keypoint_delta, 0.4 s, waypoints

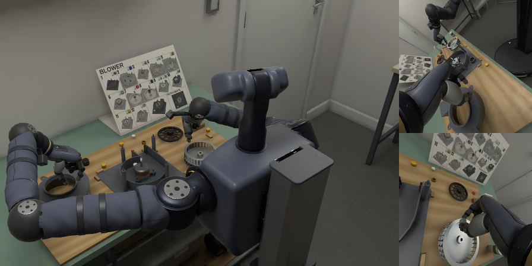R -25 942 1334, 0 100 0, -26 0 97, 4, tips 15 33 124, 16 59 126, 7 45 63, -10 43 56, -22 41 51. L -379 868 990, 0 100 0, -84 0 -54, 12, tips 15 -28 124, 15 -66 125, 6 -44 74, -10 -40 66, -21 -39 59. Base. Camera 1050, 1 57 82, 100 -2 0

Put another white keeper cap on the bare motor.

R393508399500500504504500496t501508498i501492497m500500500r500500500l501499501 L500500500t500501500i500500500m500500500r500500500l500500500 B500500500
